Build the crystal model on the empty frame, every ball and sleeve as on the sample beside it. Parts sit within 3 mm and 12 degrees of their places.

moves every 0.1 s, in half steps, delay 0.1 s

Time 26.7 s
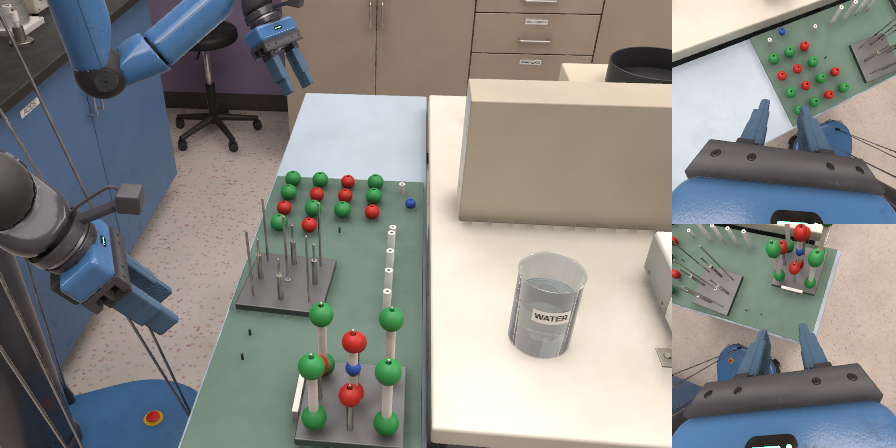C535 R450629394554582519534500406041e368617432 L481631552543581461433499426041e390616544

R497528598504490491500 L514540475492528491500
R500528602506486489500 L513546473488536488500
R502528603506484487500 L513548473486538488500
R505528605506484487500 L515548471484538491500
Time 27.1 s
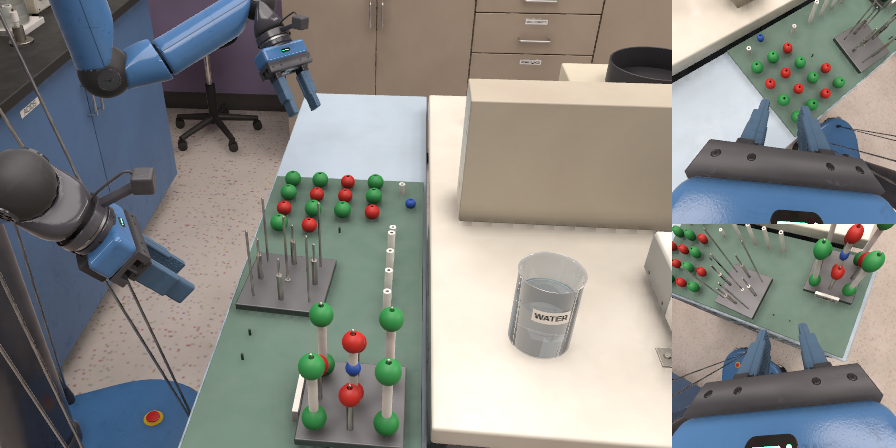C535 R450636416558577527542500409041e355616442 L484641547537575445418500443041e391616545

R505526605508484486500 L515548469484538493500
R507526604510484486500 L515546471484540493500
R509526606510484486500 L515546473485540495500
R511524606508484486500 L515546473485538497500
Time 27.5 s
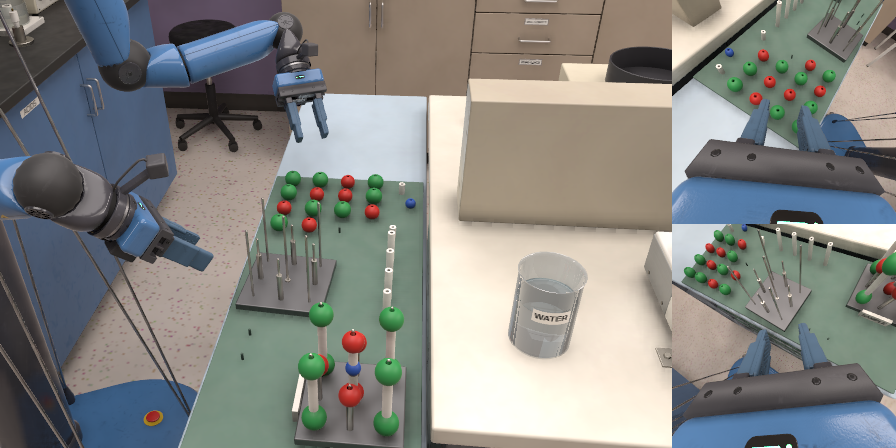C535 R451642440561570538553500415041e342613444 L487652540522565427404500471041e400615549

R511524606508484488500 L514540475487530496500
R515522605510484488500 L511534482491520497500
R521520604510484488500 L508526486496512499500
R527516603510484488500 L504518489498506500500
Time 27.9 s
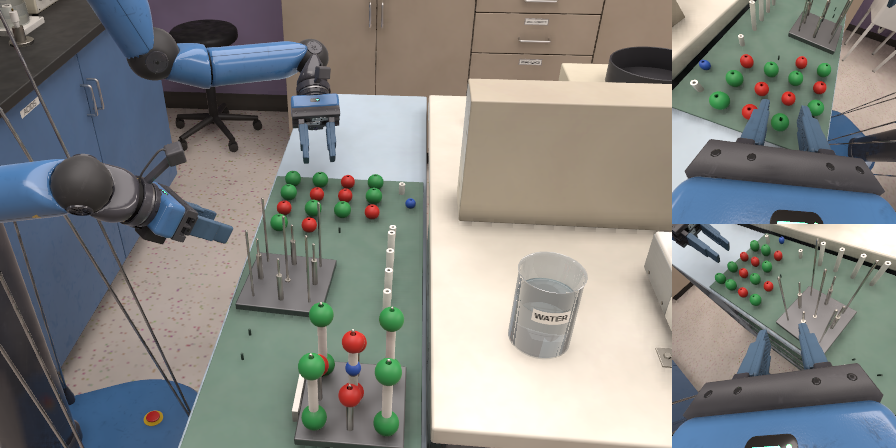C535 R454648463562561549563500422041e337613437 L490660535507558419400500491041e412611553

R536510599512482488500 L501510494
R546508595512482490500
R555510592510484490500 L500500502
R562514586508486490500
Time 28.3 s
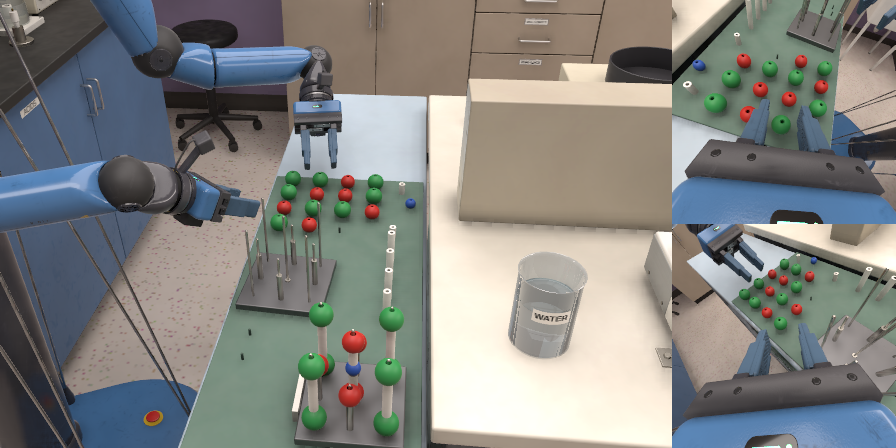C535 R463650485559552562572500431041e348615432 L491662534506557418400500493041e415610553

R555532571507492495500
R542548555506496497500
R524544532
R510532512
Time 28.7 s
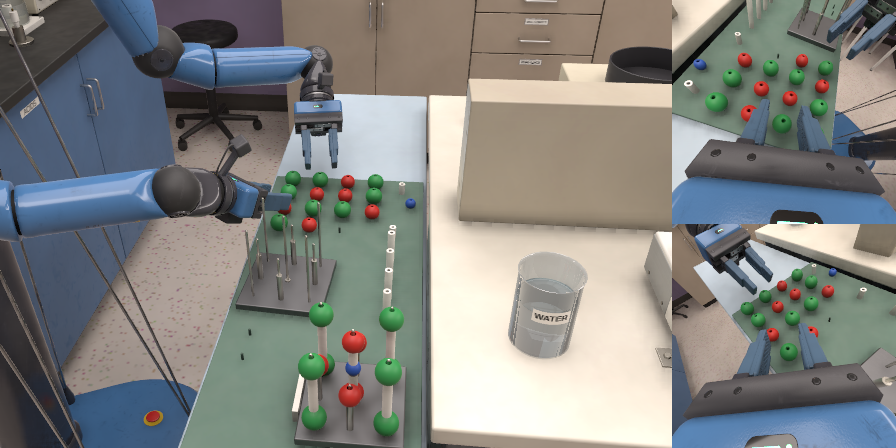C535 R473659500557547567576500435041e364617435 L491662534506557418400500493041e415610553

R502518502
hold
hold
hold
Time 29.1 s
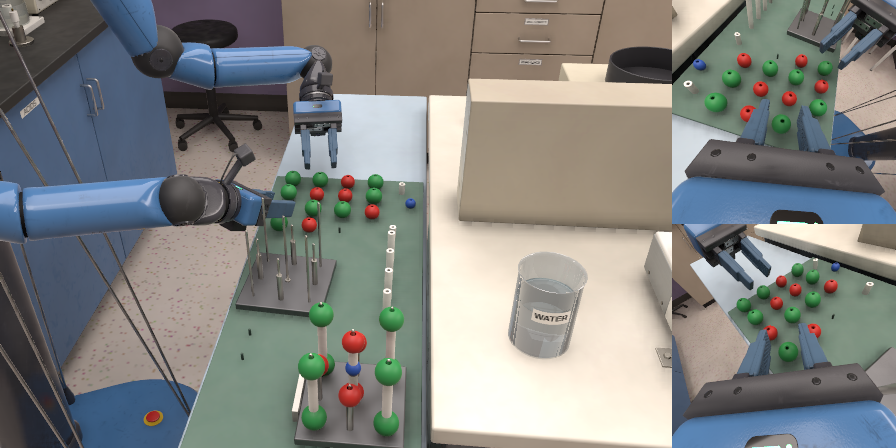C535 R474662500558547567576500435041e366617436 L491662534506557418400500493041e415610553

hold
hold
hold
R500498500500498500500
hold
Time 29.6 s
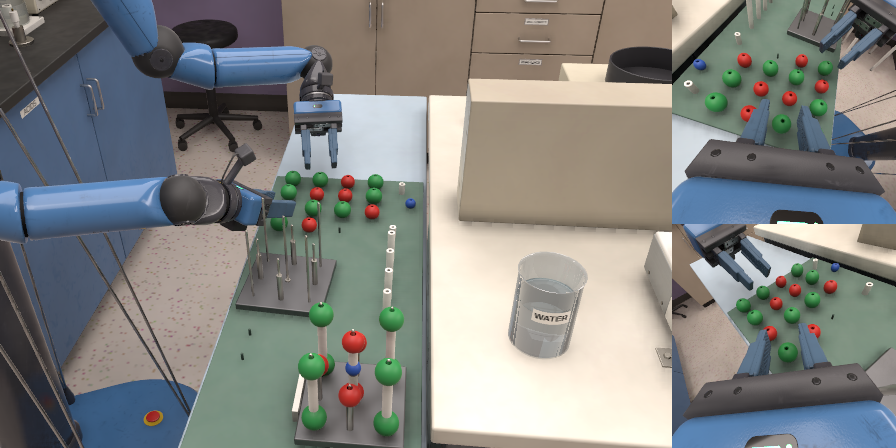C535 R474662500557547567576500435041e366617436 L491662534506557418400500493041e415610553

hold
R500500500
hold
R500508500 L500508498
R498522500 L500522498
R498532500 L498530498
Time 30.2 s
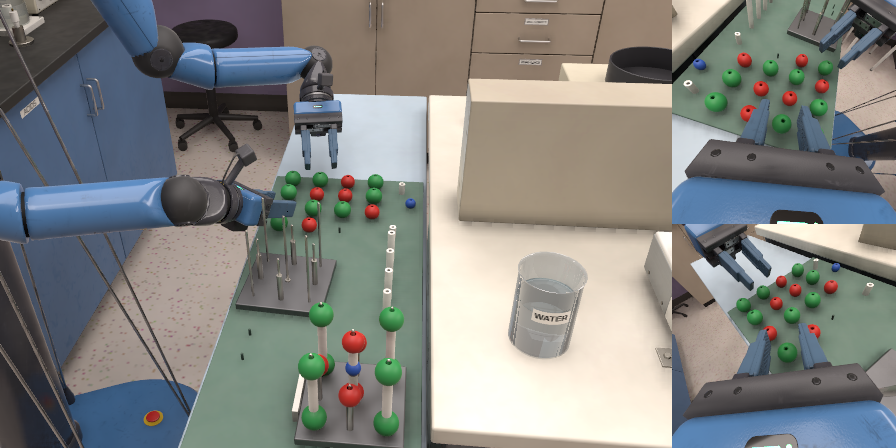C535 R474663500557547568576500436041e367617436 L491663534506557418400500493041e415610553

R498534500 L498534498
R498528500 L498528498
R498518500 L498518500
R498510500500500500484 L498508500500500500485
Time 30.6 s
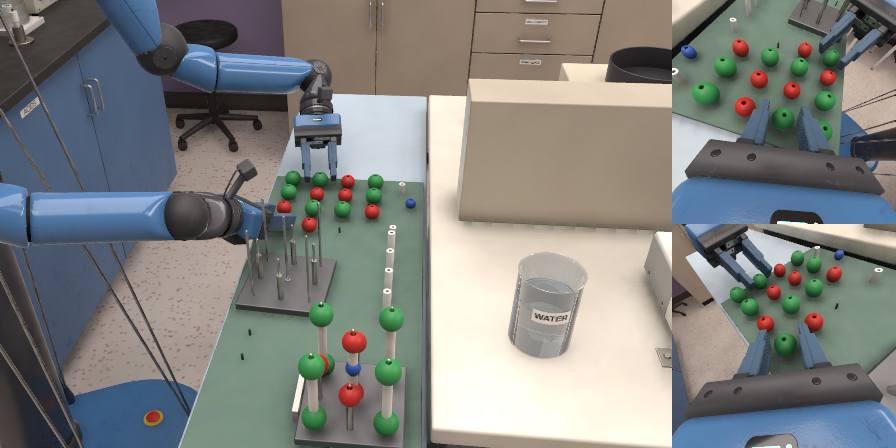C535 R474670500557547568576500436041e368617436 L490670533506557418400500493041e417610554

R500504500 L500504502
hold
L500500500
hold
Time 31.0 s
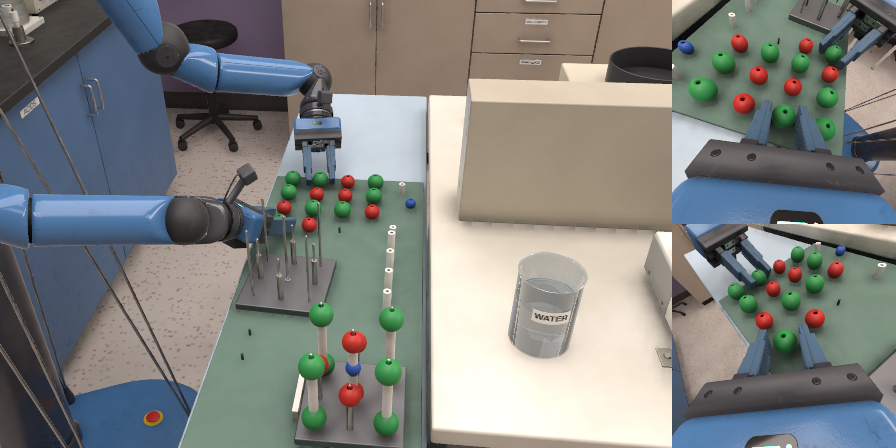C535 R474671500557547568576500436041e369617437 L490671534506557418400500493031e417609554

L500500500500500500491
hold
hold
R500500500500500500490
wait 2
R500478500 L500478500
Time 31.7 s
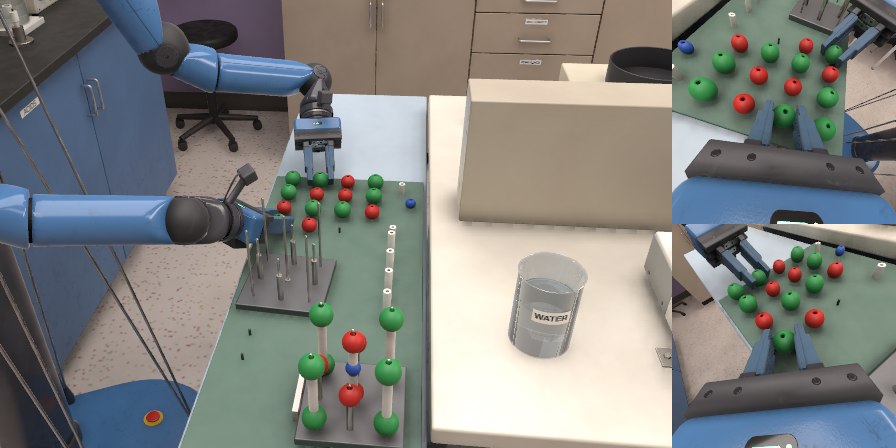C535 R474671500557547568576500436030e369617437 L490671534506557418400500493030e417609554

R498456498 L500456498
R490438490 L500440486
R482428477500502500500 L498434466500502500500
R470432459 L500436441500504500500
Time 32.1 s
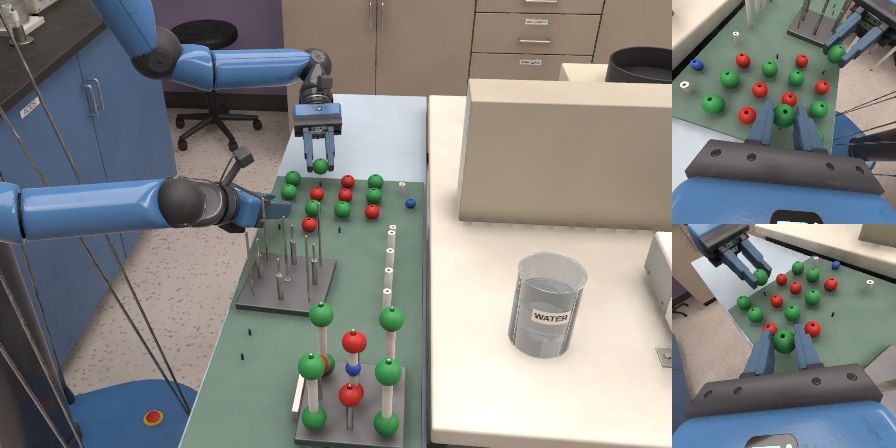C535 R472660499557547567576500435030e365617435 L491661532506558419400500493030e414611553

R457444441500504500500 L498444421498508500500
R449456430500506500500 L499452413498510500500
R448466424500506498500 L500460411498512500500
R449470422500506498500 L502464408498512500500
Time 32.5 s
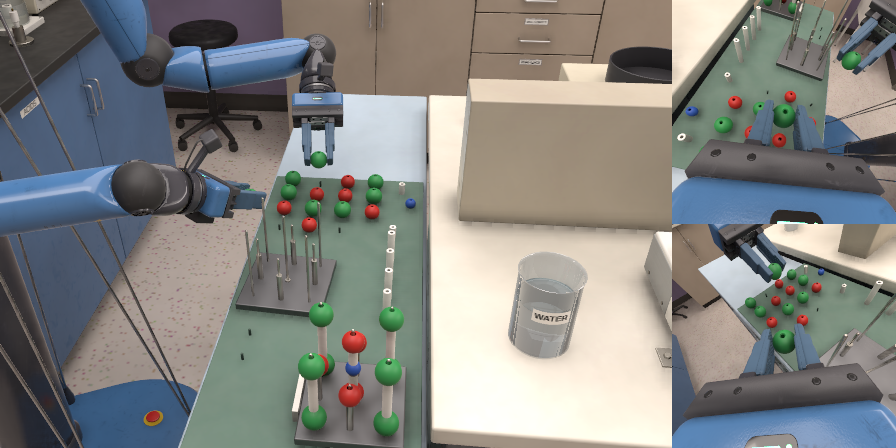C535 R462649485559547565574500433030e351616432 L490649514500558418400500499030e411612547

R455468419500506500500 L503468406500512500500
R473462415500506500500 L501470404500512500500
R493456418500506500500 L501472404498512500500
R523452427500508500500 L503472406498510500500
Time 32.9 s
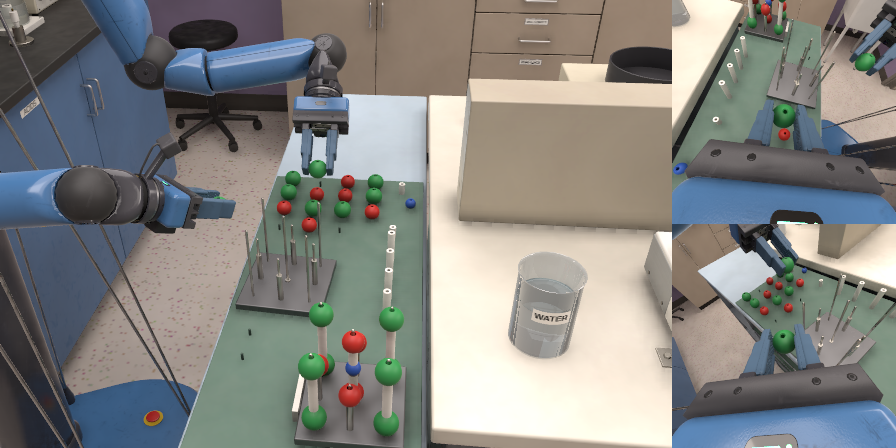C535 R454640467563547562571500429030e338613437 L490642493492558419400499509030e415611542

R550450436500506500500 L502472406500510500500
R558464447500504500500 L502474410500510498500
R549486459 L504478420500508500500
R532506474500502500500 L502482443500504500500
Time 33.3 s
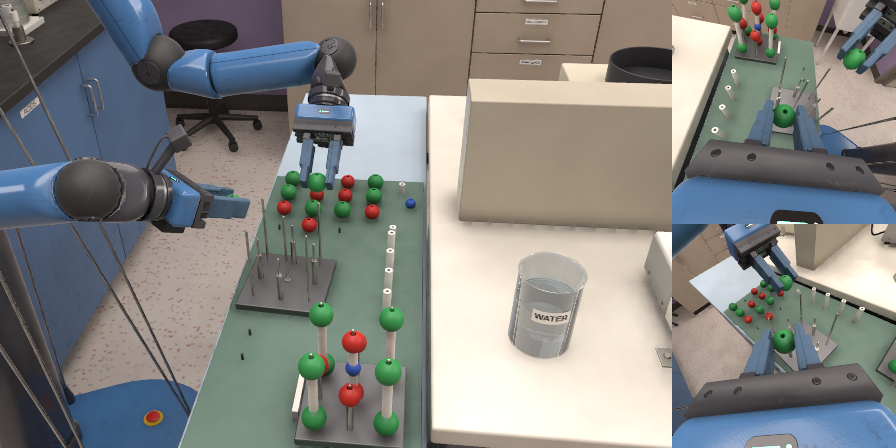C535 R464632453565547560568500426030e348615440 L491637472486558419401500517030e420609535

R514516489 L500488467
R502512498 L498492486
hold
hold
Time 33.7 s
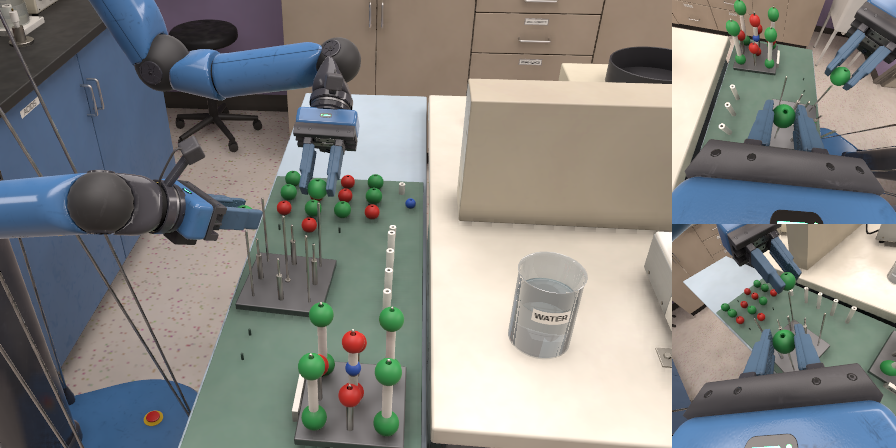C535 R467634451565547559567500426030e353616439 L491634465485558420402500518030e422608532

hold
R502500500
hold
L500500500
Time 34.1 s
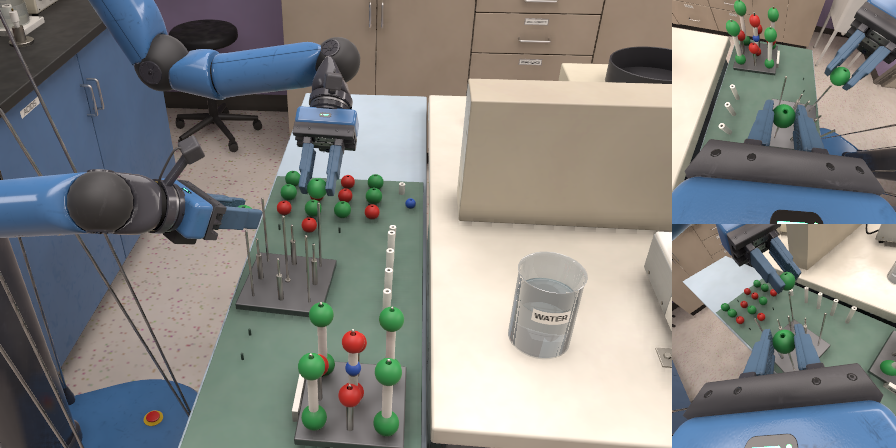C535 R467634451565547559567500426030e353616439 L491634465485558420402500518030e422608532

L500500500
hold
hold
hold
R502506500 L502506500
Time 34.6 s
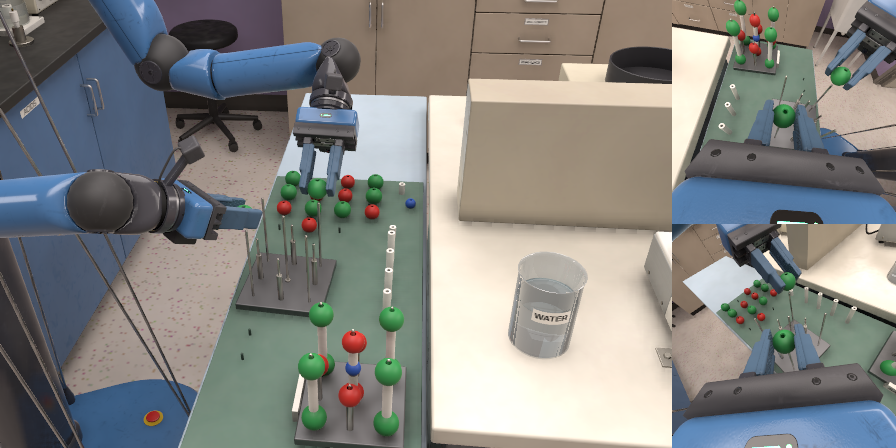C535 R467634451565547559567500426030e353616439 L491635465485558420402500518030e422608532

R502512498 L502512500
R500516498 L500516500
R500520500 L500520500
R500526500 L498526500
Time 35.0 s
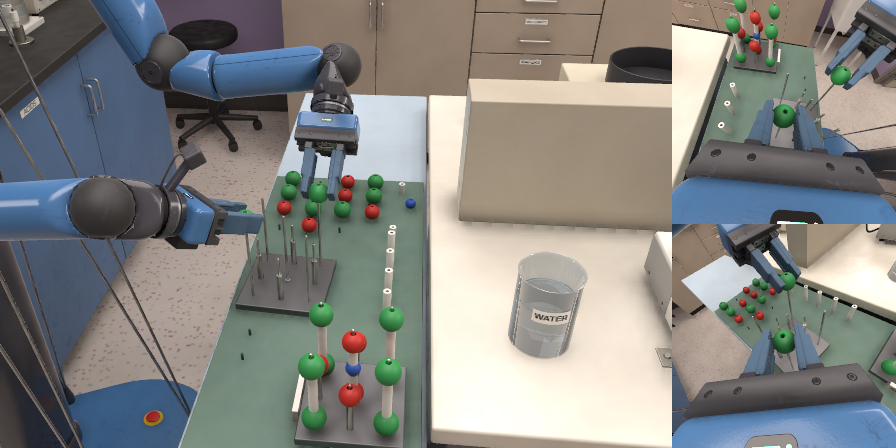C535 R467637450565547559567500426030e353616439 L492637465485558420402500518030e423608532

R500536500 L500536500
R500548500 L502550500
R500560500 L502562500
R500566500 L502566502
